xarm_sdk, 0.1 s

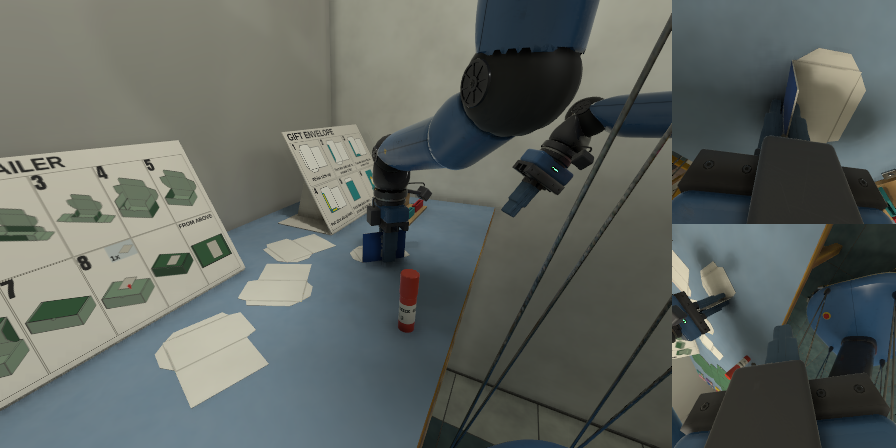R 334 -57 110, 11 54 -84, -17 -82 -55, 0. L 387 203 13, 1 0 -100, 100 -4 1, 10. Base. Camera -184 464 321, 91 -23 -35, -25 -97 -2
right.set_servo_cartesian([333.8, -57.0, 110.2, -146.8, 0.2, -11.4])
right.set_gripper_position(0)
left.set_servo_cartesian([387.4, 203.2, 12.8, 179.7, 0.0, 88.0])
left.set_gripper_position(86)
base.move(0.0, 0.0, 0.0)

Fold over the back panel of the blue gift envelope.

right.set_servo_cartesian([334.1, -56.8, 110.3, -146.8, 0.2, -11.4])
right.set_gripper_position(10)
left.set_servo_cartesian([384.3, 203.4, 9.6, 180.3, 0.0, 88.0])
left.set_gripper_position(0)
